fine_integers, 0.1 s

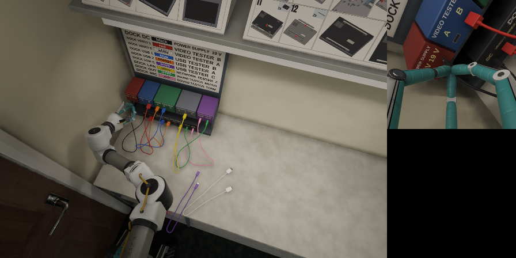R 781 188 158, 87 6 -48, -48 -4 -87, 0, tips 0 -6 199, 6 3 199, -4 2 200. Base. Camera 300 -313 1097, 44 15 -88, 34 -94 1
78077,18776,15811,-16162,15075,-8910,0,0,-600,19917,570,261,19949,-422,242,19995,0,0,0

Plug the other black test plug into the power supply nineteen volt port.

78539,18914,15696,-16161,15070,-8901,48,0,-210,19791,-116,-47,19667,224,-169,19721,-8,-1,0
